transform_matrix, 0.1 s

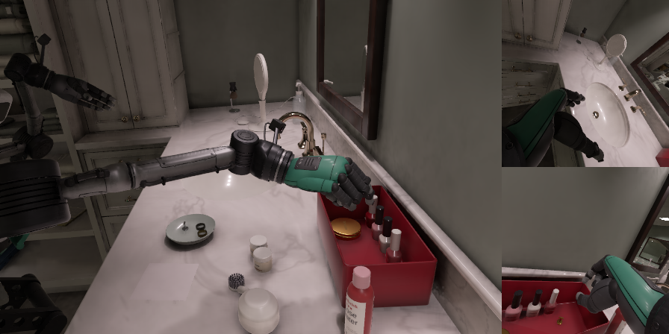R 539 -755 1073, 42 -46 -78, 10 -83 55, 10, tips 15 29 124, 15 65 125, 7 44 74, -9 40 66, -22 39 60. L 476 55 1185, 35 -81 -47, -79 -53 31, 96, tips 15 12 123, 21 -106 124, 4 -106 125, -13 -107 122, -28 -104 102. Camera 38 -995 1387, 65 65 -40, 68 -73 -7
right matrix: 0.903 0.104 0.417 0.539 0.309 -0.832 -0.461 -0.755 0.299 0.545 -0.783 1.073; gripper: 0.010; thumb: 0.015 0.029 0.124; index: 0.015 0.065 0.125; middle: 0.007 0.044 0.074; ring: -0.009 0.040 0.066; little: -0.022 0.039 0.060
left matrix: 0.499 -0.791 0.353 0.476 -0.264 -0.527 -0.808 0.055 0.826 0.310 -0.472 1.185; gripper: 0.096; thumb: 0.015 0.012 0.123; index: 0.021 -0.106 0.124; middle: 0.004 -0.106 0.125; ring: -0.013 -0.107 0.122; little: -0.028 -0.104 0.102

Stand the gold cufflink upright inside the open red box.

right matrix: 0.890 0.081 0.448 0.525 0.327 -0.800 -0.504 -0.739 0.318 0.595 -0.738 1.085; ring: -0.010 0.040 0.065; little: -0.021 0.039 0.059
left matrix: 0.499 -0.791 0.354 0.476 -0.264 -0.528 -0.807 0.055 0.825 0.310 -0.472 1.185
